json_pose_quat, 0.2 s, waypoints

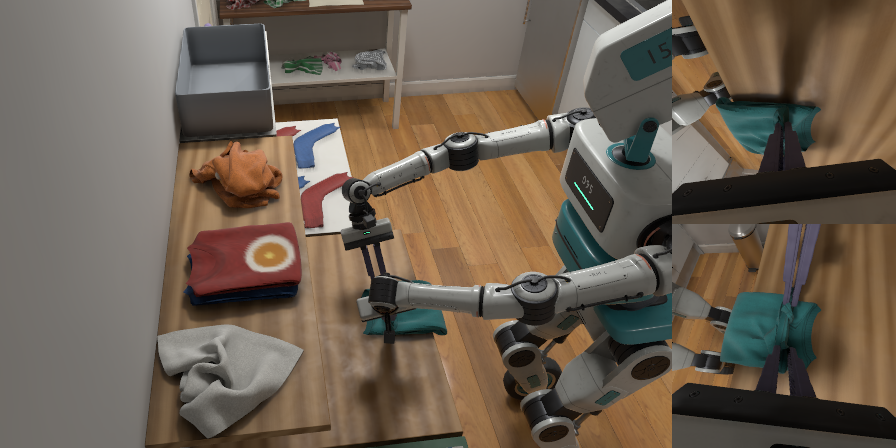R 590 -76 812, -20 46 -86, 98 2 -21, 15. L 588 35 813, -18 -47 -86, 98 1 -21, 4. Base. Camera 847 1022 2006, -9 -75 -66, -99 12 0
{"right": {"position": [0.590, -0.076, 0.812], "rotation": [0.243, -0.695, -0.670, -0.093], "gripper": 0.015}, "left": {"position": [0.588, 0.035, 0.813], "rotation": [0.098, 0.660, 0.705, -0.241], "gripper": 0.004}, "base": [0.000, 0.000, 0.000]}

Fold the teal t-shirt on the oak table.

{"right": {"position": [0.587, -0.076, 0.814], "rotation": [0.244, -0.695, -0.670, -0.094], "gripper": 0.024}, "left": {"position": [0.585, 0.035, 0.815], "rotation": [0.099, 0.659, 0.705, -0.242], "gripper": 0.024}}
